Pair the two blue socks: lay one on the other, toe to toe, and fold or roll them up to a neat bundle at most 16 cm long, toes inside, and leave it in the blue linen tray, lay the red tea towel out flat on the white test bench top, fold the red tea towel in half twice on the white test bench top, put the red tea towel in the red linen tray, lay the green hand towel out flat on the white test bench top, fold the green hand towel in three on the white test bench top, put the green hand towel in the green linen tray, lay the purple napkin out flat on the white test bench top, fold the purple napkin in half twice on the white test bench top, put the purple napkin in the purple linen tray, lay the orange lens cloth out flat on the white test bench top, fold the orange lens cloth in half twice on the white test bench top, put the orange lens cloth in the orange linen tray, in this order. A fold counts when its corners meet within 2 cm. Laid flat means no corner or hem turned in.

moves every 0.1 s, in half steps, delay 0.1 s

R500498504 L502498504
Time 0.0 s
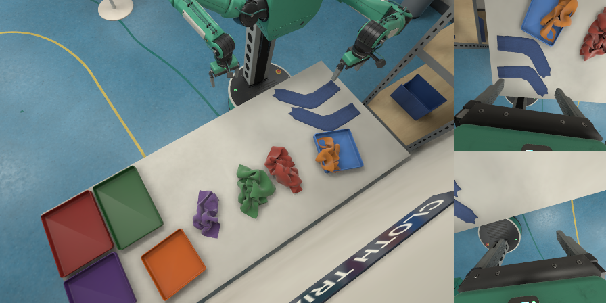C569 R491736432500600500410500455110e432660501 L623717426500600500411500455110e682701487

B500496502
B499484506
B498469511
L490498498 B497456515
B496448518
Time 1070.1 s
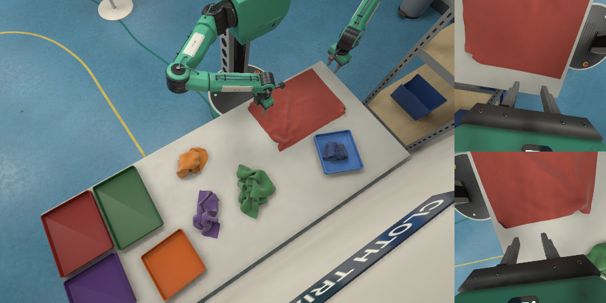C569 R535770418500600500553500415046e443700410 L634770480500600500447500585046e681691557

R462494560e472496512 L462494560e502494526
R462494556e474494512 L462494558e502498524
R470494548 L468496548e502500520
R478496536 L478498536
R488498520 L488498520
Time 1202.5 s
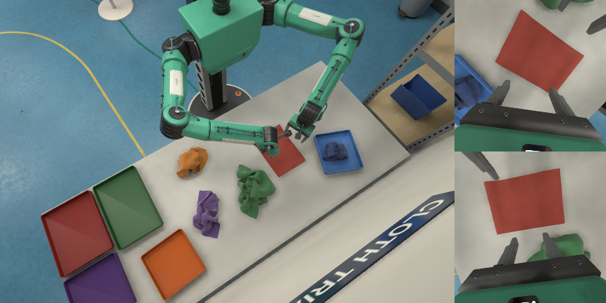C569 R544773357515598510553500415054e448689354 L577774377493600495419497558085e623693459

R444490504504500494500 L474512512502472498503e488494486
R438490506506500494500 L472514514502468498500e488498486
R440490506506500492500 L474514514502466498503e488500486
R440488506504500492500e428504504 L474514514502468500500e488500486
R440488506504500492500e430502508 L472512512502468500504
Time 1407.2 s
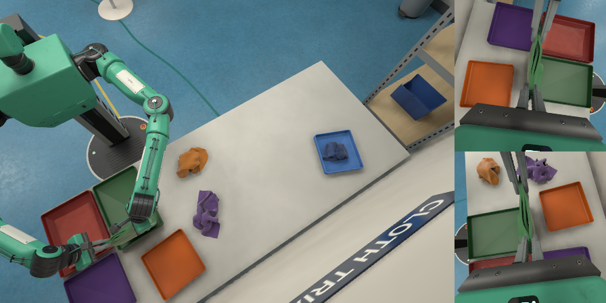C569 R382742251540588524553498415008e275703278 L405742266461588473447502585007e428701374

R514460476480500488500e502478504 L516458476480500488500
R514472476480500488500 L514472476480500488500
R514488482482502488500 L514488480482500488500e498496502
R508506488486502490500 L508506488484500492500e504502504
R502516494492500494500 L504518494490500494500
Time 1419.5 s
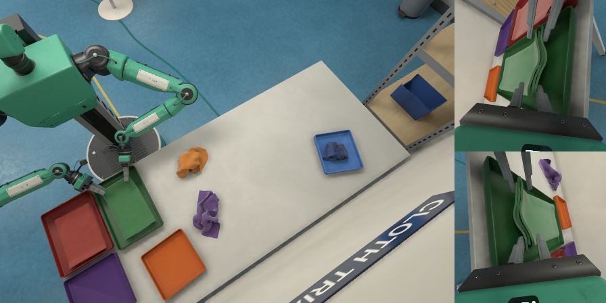C569 R344791310578551464531418451026e223744284 L369791326499551414470582549026e446742421

R472478512508500506500 L500478530508500504500
R474476510510500506505 L502476528510500506505
R482478506510500506500 L502478518510500506500
R490480500510500506495 L504484510508500506500
R494476496512500508500 L506482508508500506500
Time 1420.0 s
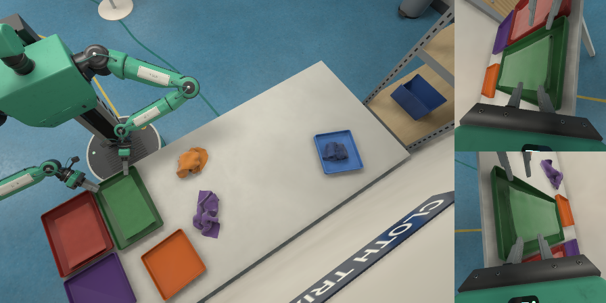C569 R337785312576557468534424445031e217738283 L369786332496557418466577555031e449736425

R492470494514500510500 L510478510512500506500
R490466496516500510500e496444488 L512476512514500508500
R490468494518500510500e496444490 L510476512514500508500
R494472492518502510500e496454492 L510476510512500508500e510456508
R496476488516504510496 L510476508512500508504
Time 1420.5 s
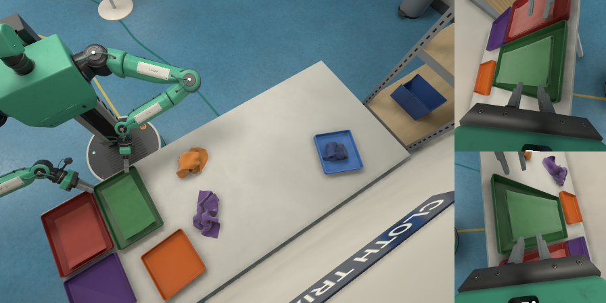C569 R336778311571566475540434436026e216727281 L372781335492564424462569562031e451729428

R500480484514506510500 L510480508514500508500
R502484482514508510500 L512484508514500508500
R504488482514508510500 L512488504512500508500
R504488480514508510496 L512490502512500508500
R504488480516510510500 L512492500514500508500
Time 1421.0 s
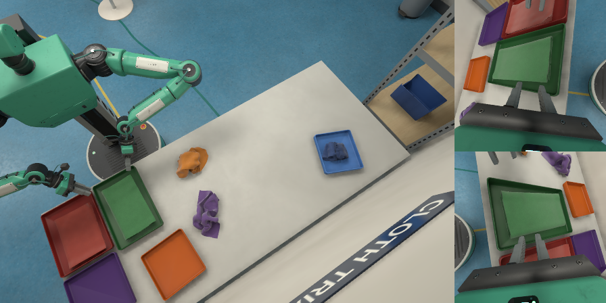C569 R336774306563576482541448425022e217719279 L375776336487572432457558569035e453719430

R504488480516510510500 L512492500514500508503
R504488482514510510500 L514492500512500508500
R504488482514510510497 L514490502512500508496
R504488482514508510500 L514492502512500508500
R502488480514508510500 L512492500514500508497
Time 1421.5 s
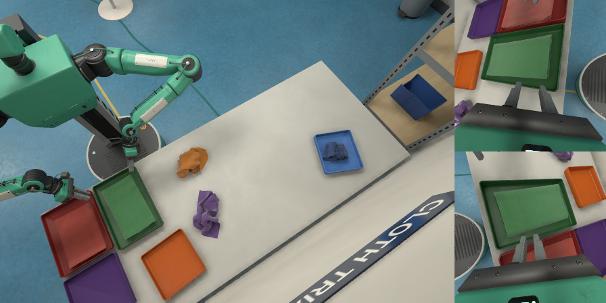C569 R337771300553584488538464415015e220713278 L379774336481579442452544576034e454711433

R502488480514510510500 L512492500514500508500
R504488480514510510496 L512492500512500508500
R504488480514510510500 L514492500512500508500e498478498
R504488482514508510500 L512490500512500508500
R502490486512506508500 L510492500510500506500
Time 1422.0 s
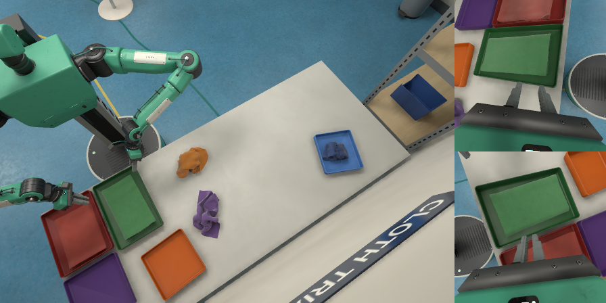C569 R338768295545589495533478408011e223710277 L382773336475583451450532580035e454707433

R500494490508506506500 L506496502508500504500
R500496496 L502496502
hold
hold
hold
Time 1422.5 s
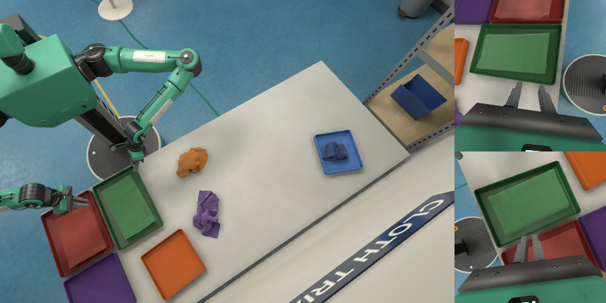C569 R339767292541591499530485406011e225709277 L384772336473585456449526582035e454705433

B500502500
B500506500
R500498502 B500513500
B500521500
B500528500
B500534500
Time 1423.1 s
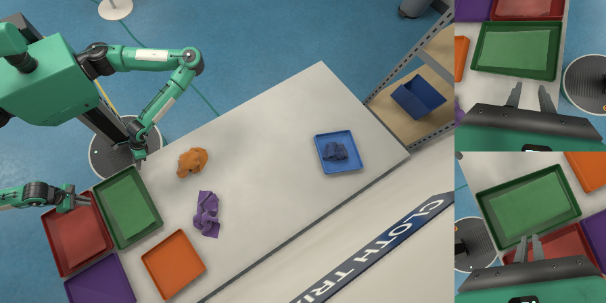C569 R343767294541591499530485406011e229709279 L388772338473585456449526582035e458705436

B500540500
B499546500
B499552500
B500557500
B500561500
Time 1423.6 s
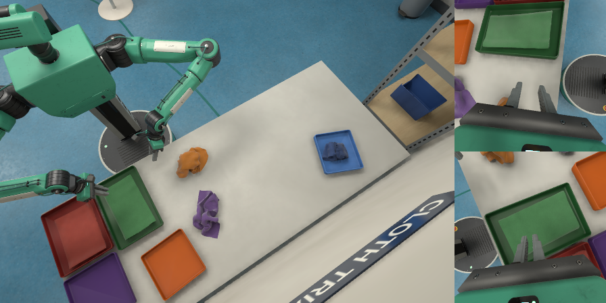C569 R362767307541591499530485406011e248709292 L407772350473585456449526582035e477706448

B500565500
B500568500
B500571501
B499572501
B499574500
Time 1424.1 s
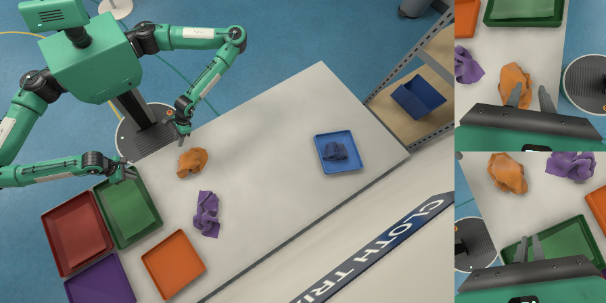C569 R392767326541591499530485406011e278709310 L437772369473585456448526582035e507706467

B499574500
B500573500
B500572500
B500570500
B499568500
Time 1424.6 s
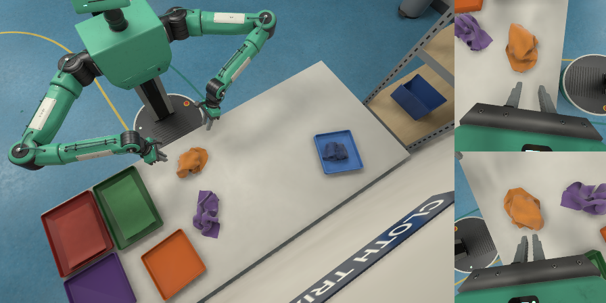C569 R425767347541591499530485406011e311709332 L470772391473585455448526582035e540705488

B499565500
B500561500
B500557501
B500551501
B500546500
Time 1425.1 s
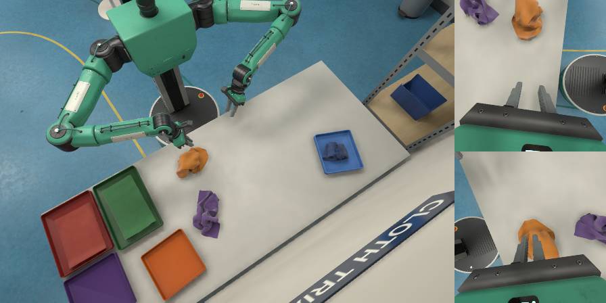C569 R454767366541591499530485406011e340709350 L499772409473585455448526582035e568705507

B500540500
B500534500
B500527500
B500521500
B500513500
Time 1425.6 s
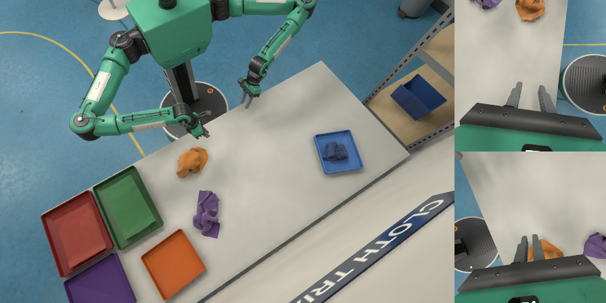C569 R473767377541591499531485406011e359709362 L518772421473585455448526582035e587706519

B500506500
hold
hold
hold
hold
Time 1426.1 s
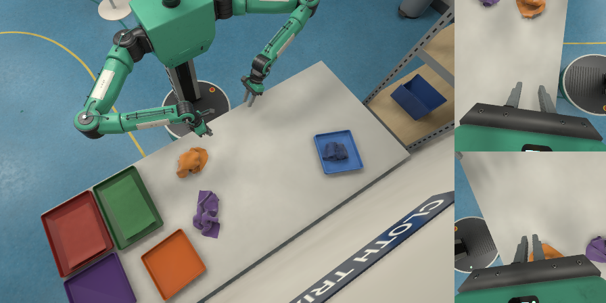C569 R474767378541591499530485406011e360709363 L519772422473585456448526582035e589705520

R498500490502506502503
R494504474504512506500
R490506456506520510495
R490508444506526512500
R488508438508528514500
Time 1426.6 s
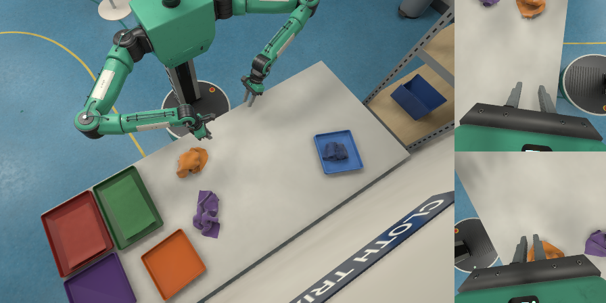C569 R473768371536593498520490403008e361709362 L519772422473585455448526582035e588706520

R488506438508528514500
R488506438508528514500
R488506438506528514500
R488508438506528512500e524492496
R488508438508528512503
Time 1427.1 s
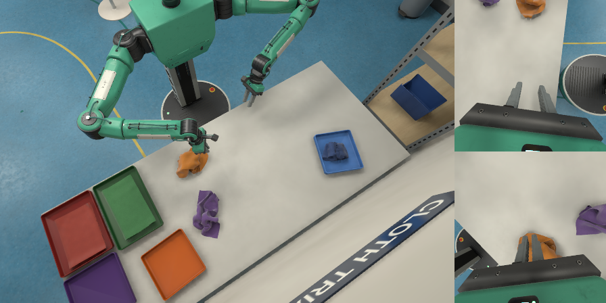C569 R470771354523597497495498400008e365708362 L519772422473585455448526582035e588705520

R488508440508528514503
R490510440506528514496
R490512440506530512500
R492514444504530510500
R492516446502530508500
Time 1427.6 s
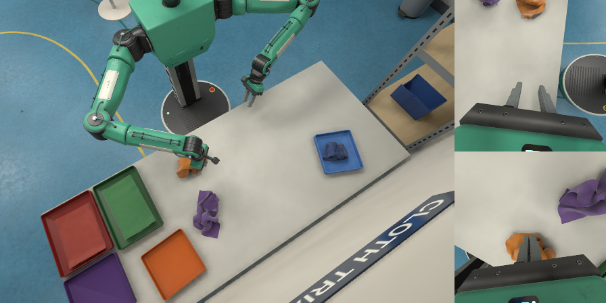C569 R468773339512599500472503404003e371708361 L519772422473585456448526582035e588705520

R494518448502530506495
R494520448502532506500
R494522448500532506500
R494522450500532506500e536506498
R494522450500532504500
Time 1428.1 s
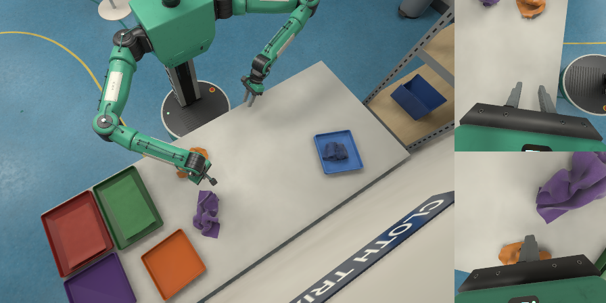C569 R467779324505600500445503416000e378711360 L519772422473585455448526582035e588705520

R496520450500532504500
R494524452500530506500
R496536460500522504500
R496548470498514502500
R496548482498508502500
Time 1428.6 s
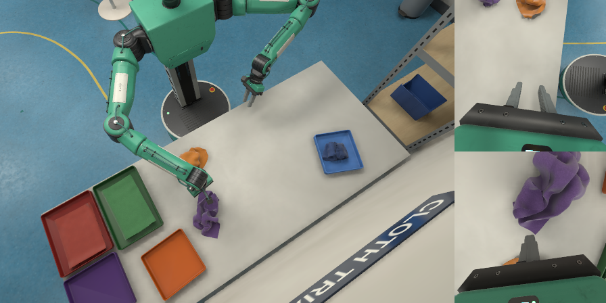C569 R465787311501600501425501434000e387714360 L519772422473585455448526582035e588706520

R498538492
R498520496
R498506500
hold
hold
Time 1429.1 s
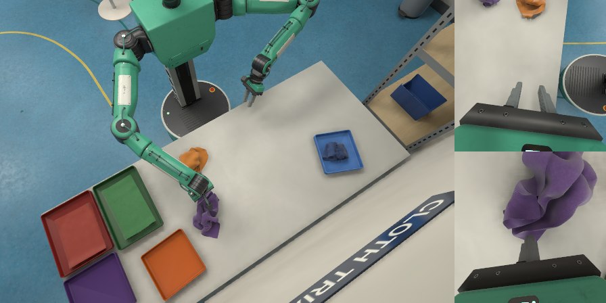C569 R465795308500600500422500437000e390719361 L519772422473585455448526582035e588706520

R498500502 L502502510502500500504
R498504500 L504506522504500502500
R498508500 L508508534504500504500
R498510502 L512510542506500504500
R498510504e510504502 L514512546506500504500
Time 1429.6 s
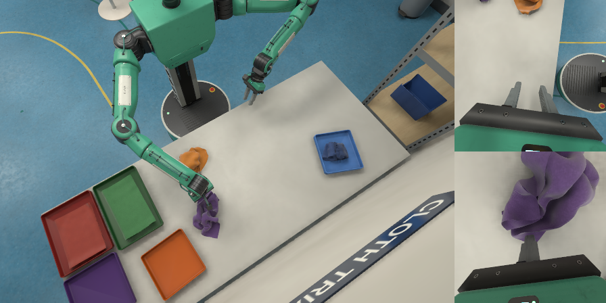C569 R465797308500600500422500437000e391720361 L521774428471586458448522582039e589707526

R498512502e510502502 L512514546508500504500
R498512502 L512514544508500504500
R496512502 L514514544508500504500
R496510500 L514510544506502504500
R496512502 L512512544506502506500
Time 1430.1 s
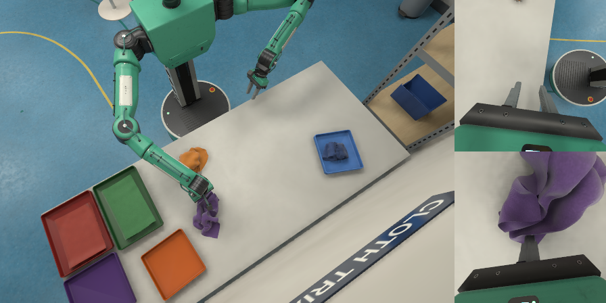C569 R465800308500600500422500437000e391721361 L525777439468587464447515584039e588708536

R498508502 L510510536506500504500
R498506502 L506506526506500502500
L502502514
hold
hold
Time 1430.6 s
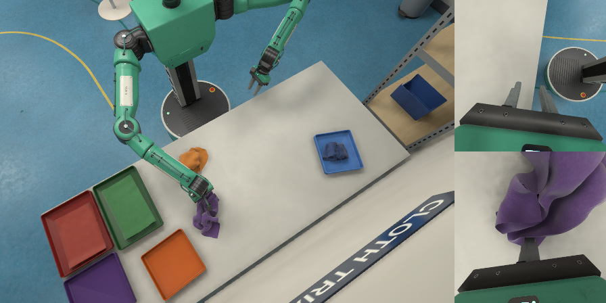C569 R464803308500600500422500437000e391722361 L527779446465588468447510584039e587710544

hold
R498500500
hold
R498502502
R498502502
R498504502
hold
R506502506500506500500
R522502514500518500500
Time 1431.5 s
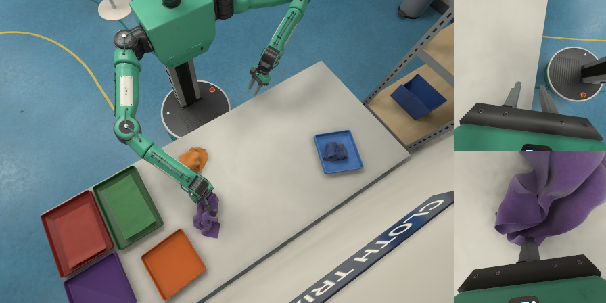C569 R464803308500600500422500437000e392723361 L527779446465588467447510584039e587710544

R536502522500530500500
R542502528500534500500
R546502532500536498500
R546502536500536498500
R548502538500536500500
